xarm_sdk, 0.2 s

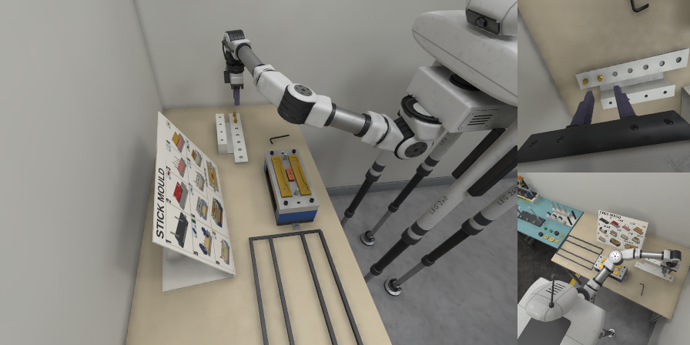R 713 -415 998, -1 1 -100, 2 100 1, 36. Base. Camera 813 497 1564, -16 -65 -74, -98 17 5
arm.set_servo_cartesian([713.4, -415.0, 998.4, 179.7, -0.6, 179.1])
arm.set_gripper_position(280)
base.move(0.0, 0.0, 0.0)

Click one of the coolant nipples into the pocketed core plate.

arm.set_servo_cartesian([720.1, -426.8, 956.1, 180.0, 0.1, 178.8])
base.move(0.1, -0.1, 0.0)
